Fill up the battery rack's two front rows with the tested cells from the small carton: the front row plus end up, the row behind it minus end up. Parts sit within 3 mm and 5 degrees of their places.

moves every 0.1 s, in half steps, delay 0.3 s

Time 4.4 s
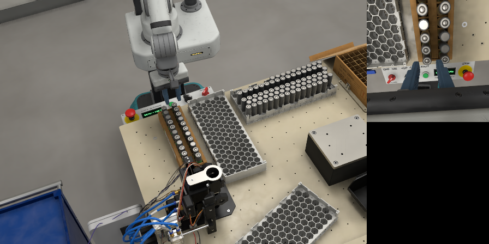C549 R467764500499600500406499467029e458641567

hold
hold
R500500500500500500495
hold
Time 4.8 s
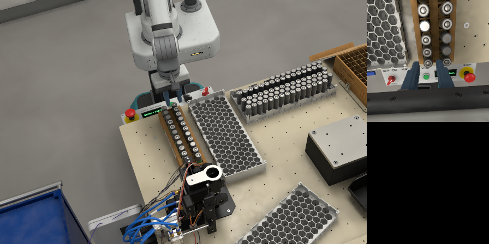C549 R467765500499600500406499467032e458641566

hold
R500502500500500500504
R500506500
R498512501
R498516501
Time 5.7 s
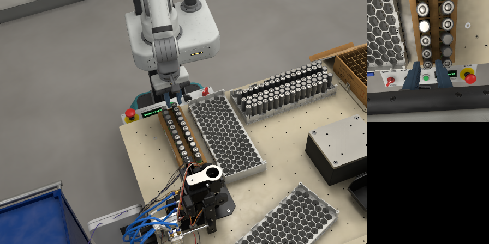C549 R467768500499600500406499467026e459642564

hold
hold
R500498500500500500486
hold
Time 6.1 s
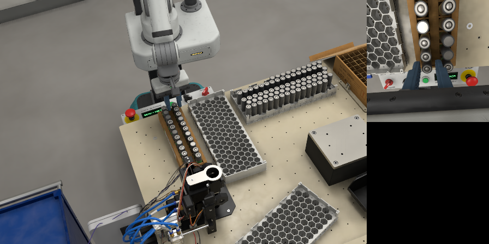C549 R467771500499600500406499467026e459643562

R500500500
hold
hold
hold
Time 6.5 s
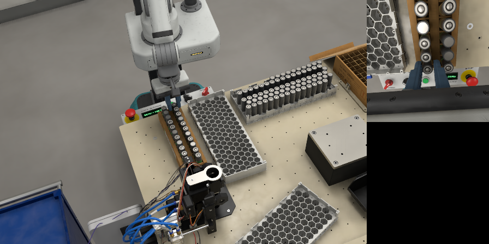C549 R467770500499600500406499467017e459643562

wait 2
R500492500
R498482501
R500466500
R500452500
R500436500
R503430503
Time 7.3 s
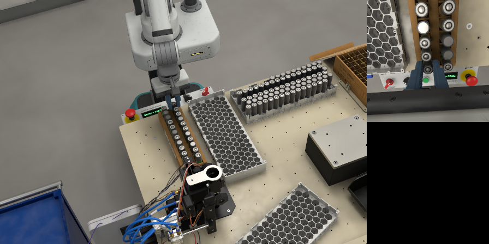C549 R467768500500600500406500467017e458642565

R520438508
R539454514
R563470522
R582482528
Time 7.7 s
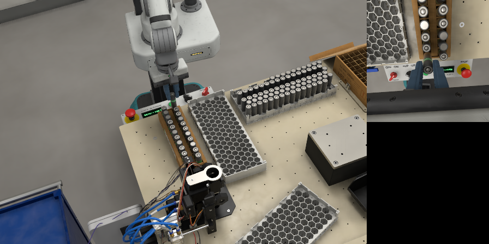C549 R467754500499600500406499467017e458639574

R594492533
R597500534
R597502536
R599500535
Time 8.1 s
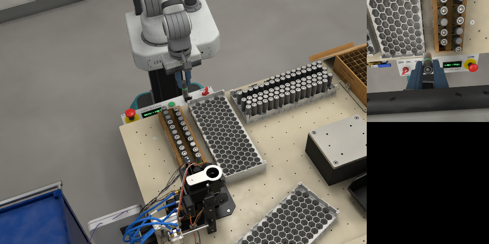C549 R482749505499600500406499467017e461637579

R602500536
R604498536
R604498538501498497500
R602500538
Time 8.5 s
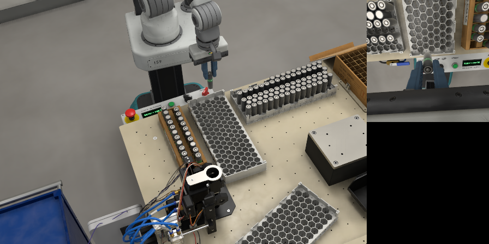C549 R503749513499600500406499467017e467638580

R595504535
R585504530
R573504525
R563502522
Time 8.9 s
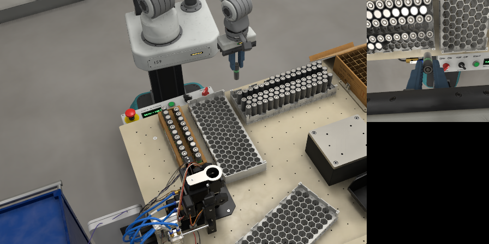C549 R525748521499600500406499466017e475639580

R551500518
R541500513
R527500510
R517500507
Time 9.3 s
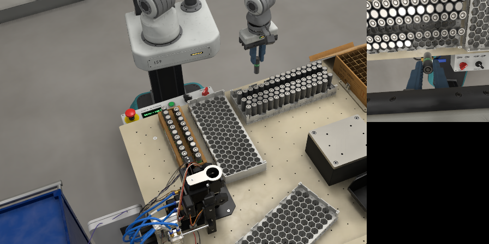C549 R540749526499600500406499466017e482641579

hold
hold
hold
R504498501
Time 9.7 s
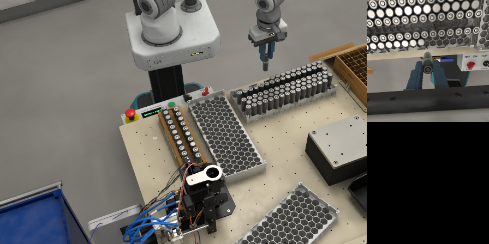C549 R545749528500600500406500466017e484642579

R514498504
R527500510
R539500516
R555498519
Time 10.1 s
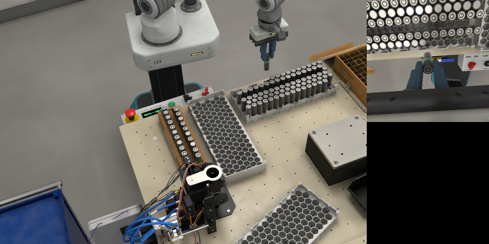C549 R547749528500600500406500466017e485642578

R569498522
R581500525
R588500528
R590500528
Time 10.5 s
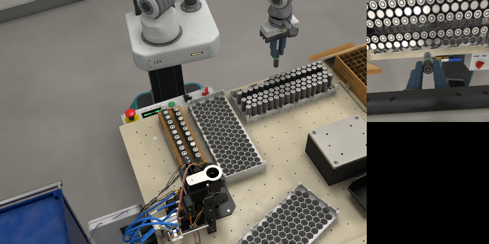C549 R556749532500600500406500466017e489644578

R585502525
R575506520
R564512518
R547524513
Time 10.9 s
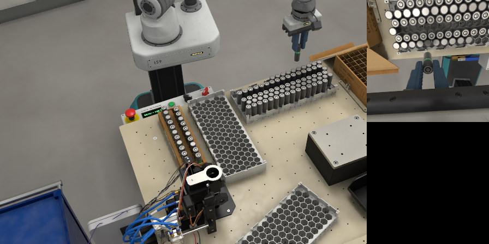C549 R577749538499600500406499466017e503651578

R531534510
R517542505
R506546500
R499542498
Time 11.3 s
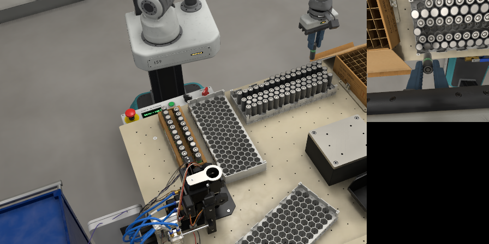C549 R587753541499600500406500466017e510656577

R499534498
R497522499
R499512498
R500504500
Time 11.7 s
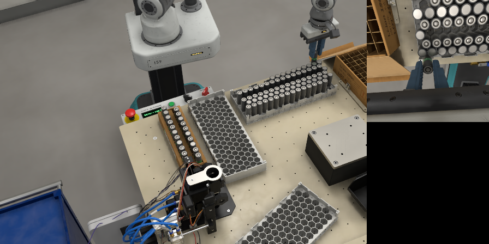C549 R588763541500600500406500466017e514660576

hold
hold
hold
R500500500
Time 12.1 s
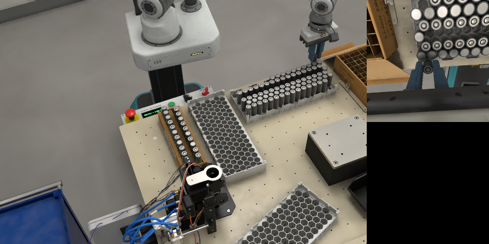C549 R588765541500600500406500466017e515661575

R500502500
R500506500
R500508500
R500508500
R498508501
R498506501
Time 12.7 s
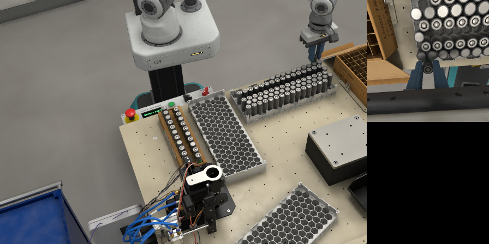C549 R588766541500600500406500466017e516661575

hold
hold
R500504500
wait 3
R500506500
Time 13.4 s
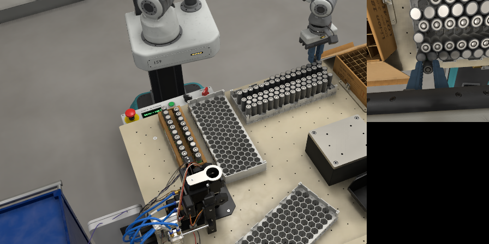C549 R588767541500600500406500466017e516661575

hold
hold
R500502500
R500500500
hold
R500500500500502500515
R500500500500502500507
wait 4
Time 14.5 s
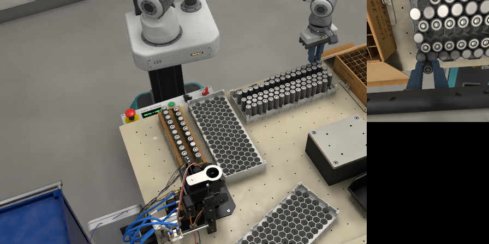C549 R588767541500600500406500467022e516661575

R500492500
R500484500
R493470498500500500505
R483462495
R464466487
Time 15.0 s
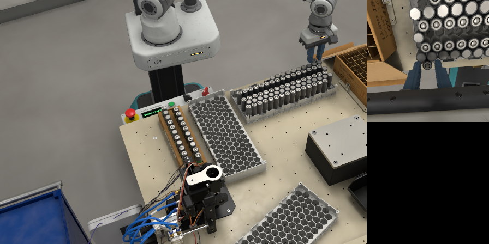C549 R588766541500600500406500467024e515661575

R445474481500500500497
R427486473
R414494467
R406500463
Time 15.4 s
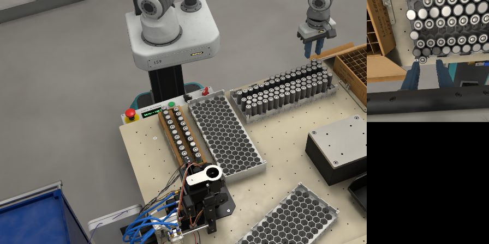C549 R583759539500600500406500467029e508655576

R402500462
R404500462
R406498463
R405498464
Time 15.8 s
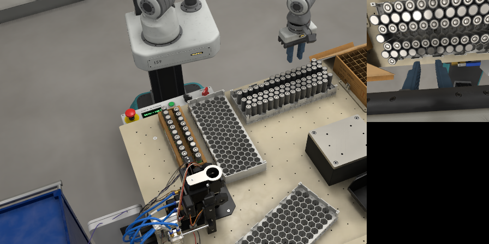C549 R564758532500600500406500467026e497649574

R405500464
R405500464
R405500464
R405500464
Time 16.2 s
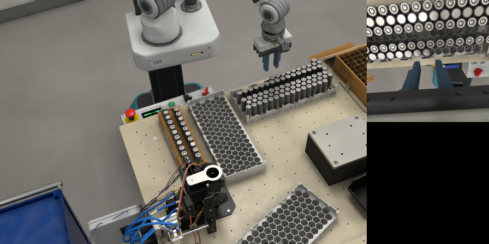C549 R546758525500600500406501467026e488645574

R405502464
R406502463
R406500461
R406498463
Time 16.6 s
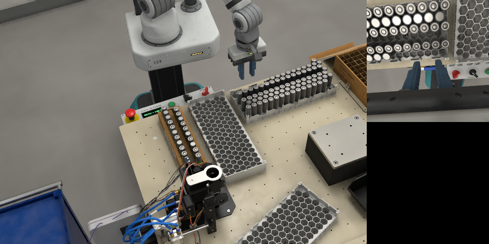C549 R523758516500600500406501467026e477642573

R407498465
R405500465
R405500465
R406500463
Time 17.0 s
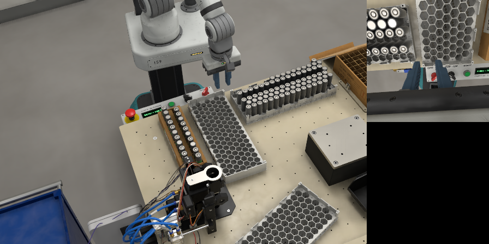C549 R503758507501600500406501467026e469641571

R411500463
R421504468
R434514474
R453528481
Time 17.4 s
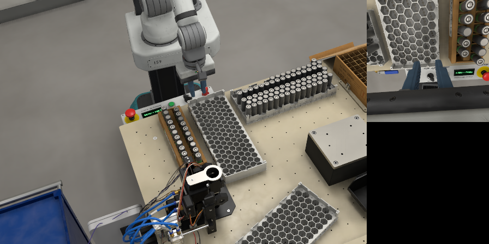C549 R483758500501600500406501467026e462641569

R472540487
R487540494
R494536500
R498526501
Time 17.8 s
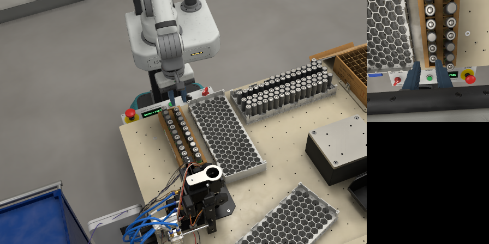C549 R470762495500600500406500467026e459643563

R500516500
hold
hold
R500500500500500500486
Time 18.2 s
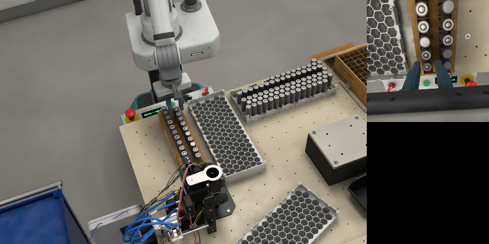C549 R469769494500600500406500467026e460645559

hold
hold
hold
hold
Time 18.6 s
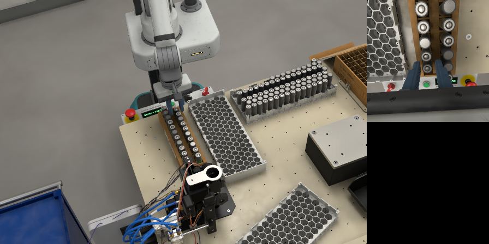C549 R469770494500600500406500467019e460645559

R500498500500500500494
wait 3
R500492500
R500482500
R500466500
R501452502
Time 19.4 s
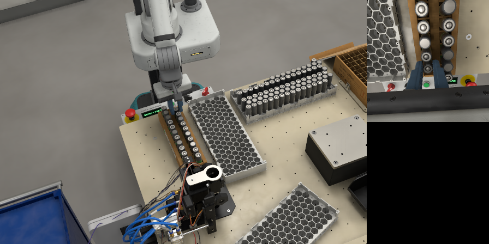C549 R469769494500600500406500467017e460645559

R500438500
R502428499
R511430500
R522442507
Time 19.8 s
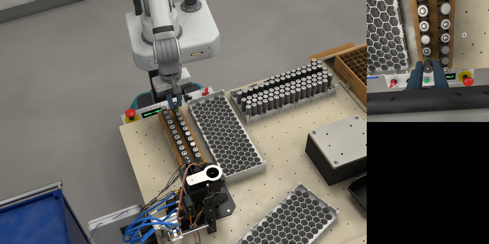C549 R469759494500600500406500467017e459642565

R541460515
R560474526
R577488532
R587496535
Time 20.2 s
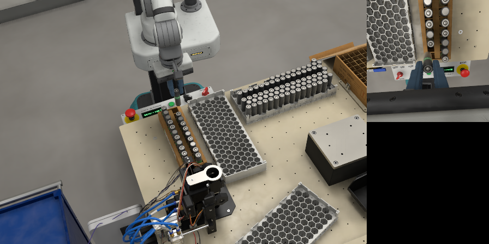C549 R474747496500600500406500467017e459639573

R594502537
R596502538
R597502540
R597500540
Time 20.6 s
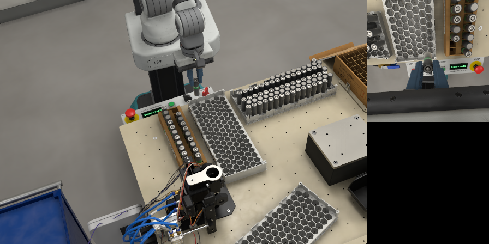C549 R492746503499600500406499467017e464638577

R596498538
R594498537
R596498538
R599498540
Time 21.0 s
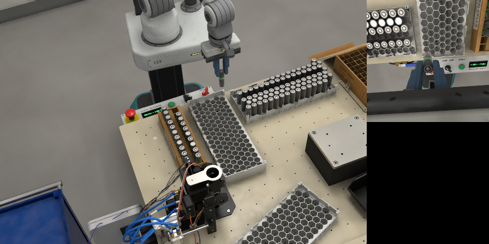C549 R512746512499600500406499467017e470639579

R599500540
R597500540
R597500540
R599500540
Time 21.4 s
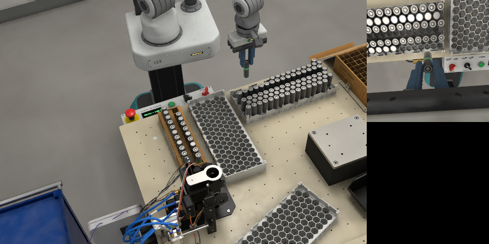C549 R533745520499600500406499467017e478640579

R600500537
R598498538
R596498538
R594500537
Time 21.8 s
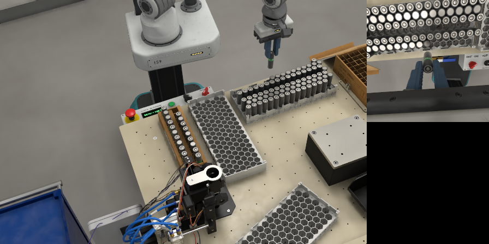C549 R554745529499600500406499467017e488644578

R586506533
R574514529
R554528521
R537542515
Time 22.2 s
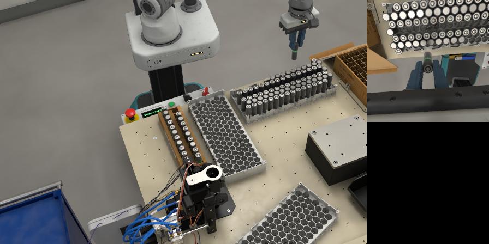C549 R574746537499600500406499467017e500649578

R518554504
R506556500
R501550497
R501538497
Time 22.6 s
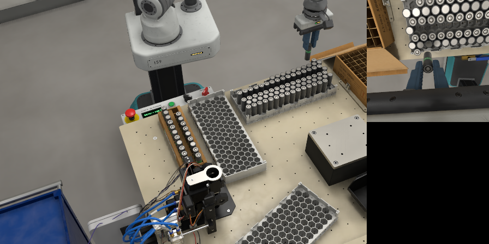C549 R583754540500600500406500467017e508655577

R501524497
R502514499
R500506500
R500502500
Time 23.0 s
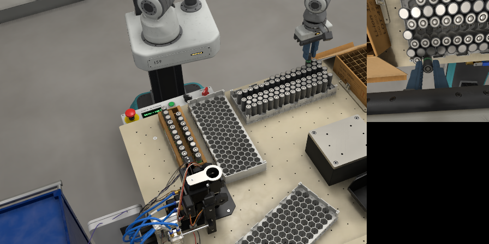C549 R583762540500600501406500467017e511657576

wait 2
R500500500
hold
R501502497
R501504497
R502504499
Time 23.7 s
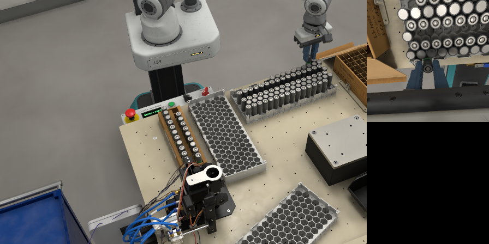C549 R583764540500600500406500467017e512658575

R500502500
R500500500
hold
hold
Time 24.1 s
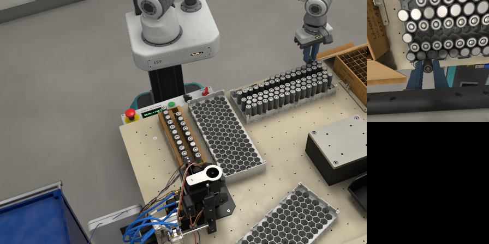C549 R584765539500600500406500467017e512659575

R500502500
R500504500
R500506500
R500506500
R500506500
hold
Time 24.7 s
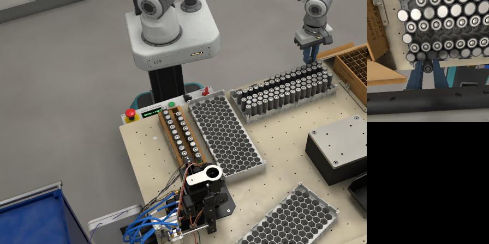C549 R584766539500600500406500467017e513659575

R500502500
hold
hold
hold
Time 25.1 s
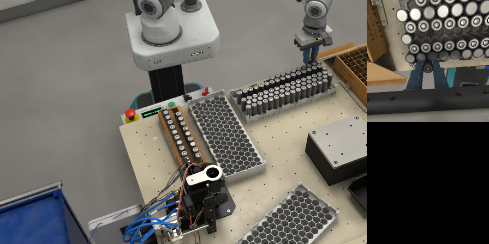C549 R584767539500600501406500467017e513659574

R500500500498500501514
R500500500498500501509
R500500500500500500500
hold
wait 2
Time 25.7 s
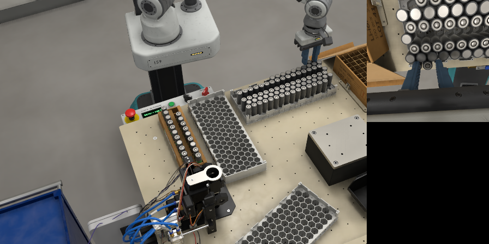C549 R584767539500600500406500467029e513659574

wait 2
R500492500
R498482501
R493468498
R483460493
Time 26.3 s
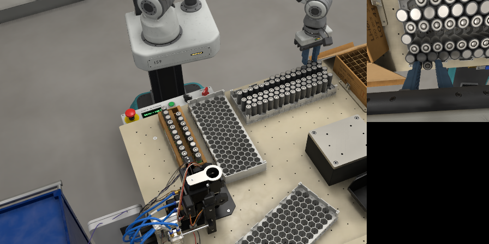C549 R584766539500600500406500467026e513659575

R462464484
R442476474
R422490464
R411500459
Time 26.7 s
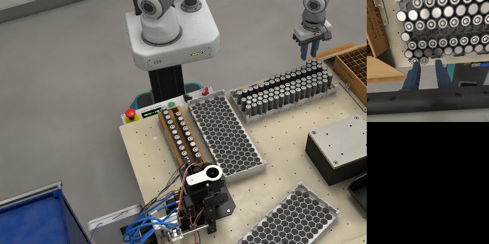C549 R580759538500600500406500467026e508655575

R405502459
R403498460
R403498460
R403500460
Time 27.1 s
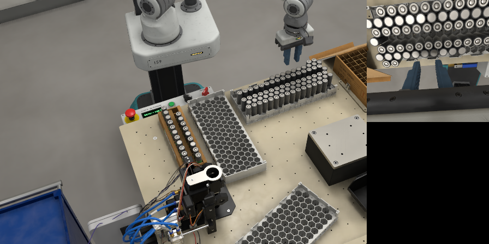C549 R562758529500600500406500467026e497649574

R403500458
R403498458
R402500456
R402502456
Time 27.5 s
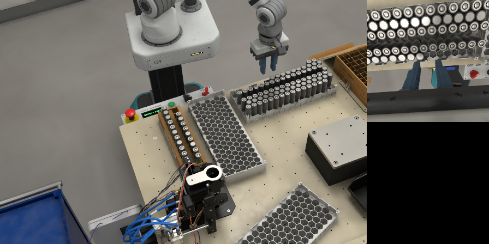C549 R543758521500600500406500467026e489646573

R400500457
R400496457
R402498456
R404500455
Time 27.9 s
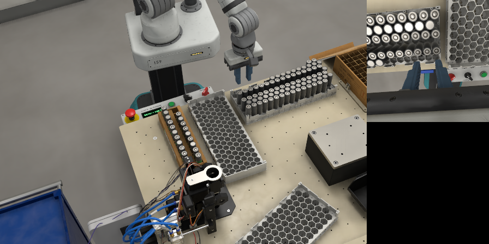C549 R519758511500600500406500467026e477643571

R403500453
R401498454
R404498457
R410500460
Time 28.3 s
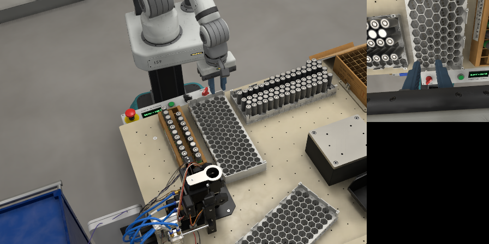C549 R501758502500600500406500467026e471642569

R420504465
R430512469
R448526478
R466540487
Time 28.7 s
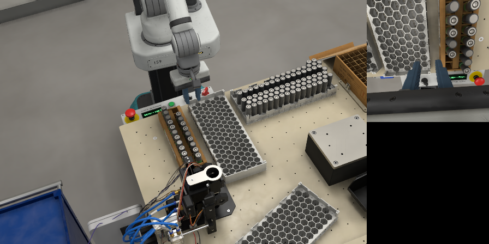C549 R479758492500600500406500467026e462643564

R483542493
R495538498
R500528500
R500518500
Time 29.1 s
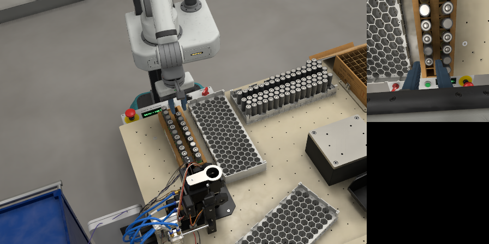C549 R471766489500600500406500467026e460645558

hold
hold
R500500500500500500486
hold
